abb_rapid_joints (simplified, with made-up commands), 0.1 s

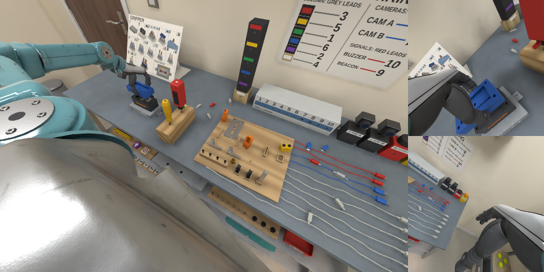R joints 109 93 -66 115 -88 91 -158, 369 -448 405, 0 0 -100, 100 0 0, 96, tips 15 -12 123, 21 106 124, 4 106 125. L joints 90 103 -107 77 108 -35 -22, 334 697 128, -1 3 -100, -98 -22 0, 52, tips 16 -12 124, 21 -79 125, 4 -80 125. Torso joints 381. Base. Head 45 52. Camera 98 53 570, 43 43 -79, 71 -71 0
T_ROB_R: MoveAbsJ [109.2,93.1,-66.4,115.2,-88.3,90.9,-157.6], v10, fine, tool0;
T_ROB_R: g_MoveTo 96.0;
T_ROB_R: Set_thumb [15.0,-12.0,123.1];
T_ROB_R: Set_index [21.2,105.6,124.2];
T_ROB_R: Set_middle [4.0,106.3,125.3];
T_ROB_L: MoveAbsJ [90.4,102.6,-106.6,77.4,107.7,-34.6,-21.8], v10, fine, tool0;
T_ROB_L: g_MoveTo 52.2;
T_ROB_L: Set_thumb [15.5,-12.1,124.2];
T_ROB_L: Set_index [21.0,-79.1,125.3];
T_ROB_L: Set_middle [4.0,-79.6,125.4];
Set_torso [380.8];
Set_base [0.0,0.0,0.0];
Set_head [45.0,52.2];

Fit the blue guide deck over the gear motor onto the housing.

T_ROB_L: MoveAbsJ [90.2,102.2,-107.5,77.0,108.4,-33.6,-22.3], v40, fine, tool0;
T_ROB_L: g_MoveTo 37.8;
T_ROB_L: Set_thumb [17.2,-37.0,119.5];
T_ROB_L: Set_index [20.4,-62.6,122.5];
T_ROB_L: Set_middle [4.3,-70.2,123.4];
